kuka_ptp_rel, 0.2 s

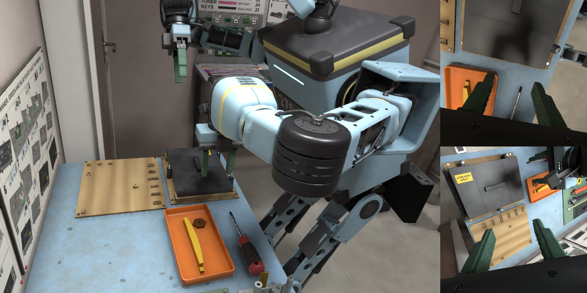R joints 114 45 -64 115 -70 83 -105, 427 -99 1131, 1 53 -85, 1 85 53, 54. L joints 117 36 -94 126 -89 86 0, 370 112 955, 0 -1 -100, -100 1 0, 53. Torso joints 432. Base. Camera 599 758 1399, -30 -82 -48, -95 29 9

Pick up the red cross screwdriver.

R: PTP_REL {A1 0.10, A2 -0.10, A3 0.02, A4 -0.03, A5 0.00, A6 0.04, A7 0.09}
L: PTP_REL {A1 1.10, A2 8.70, A3 -0.81, A4 4.28, A5 0.31, A6 -0.10, A7 -4.47}
